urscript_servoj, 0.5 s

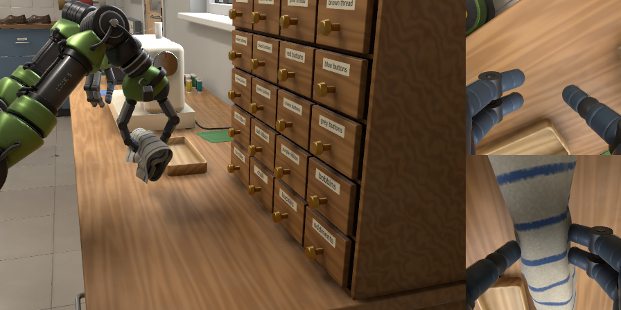R joints -35 9 121 -22 -95 -154, 468 0 135, 1 1 -100, -100 0 -1, 38, tips 0 -27 145, 12 28 146, -12 27 147. L joints 30 1 131 -16 -95 -162, 404 441 136, 0 0 -100, 57 82 0, 33, tips 0 26 146, 12 -25 147, -12 -25 146. Torso joints 548. Base. Camera 340 -989 426, 28 91 -31, 96 -29 1
servoj([-0.6078, 0.1573, 2.1180, -0.3767, -1.6498, -2.6849]) # right
rq_move(179) # right
set_thumb([0.000, -0.027, 0.145]) # right
set_index([0.012, 0.028, 0.146]) # right
set_middle([-0.012, 0.027, 0.147]) # right
servoj([0.5209, 0.0260, 2.2906, -0.2775, -1.6638, -2.8218]) # left
rq_move(187) # left
set_thumb([0.000, 0.026, 0.146]) # left
set_index([0.012, -0.025, 0.147]) # left
set_middle([-0.012, -0.025, 0.146]) # left
set_torso([0.548])
set_base([0.000, 0.000, 0.0000])

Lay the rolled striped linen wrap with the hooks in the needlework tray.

servoj([-0.7156, 0.4267, 1.7351, -0.4334, -1.5694, -2.5656]) # right
rq_move(208) # right
set_thumb([0.000, -0.017, 0.142]) # right
set_index([0.012, 0.019, 0.144]) # right
set_middle([-0.012, 0.020, 0.144]) # right
servoj([0.5217, 0.0255, 2.2915, -0.2764, -1.6640, -2.8219]) # left
set_index([0.012, -0.025, 0.146]) # left
set_base([0.000, 0.000, 0.0002])
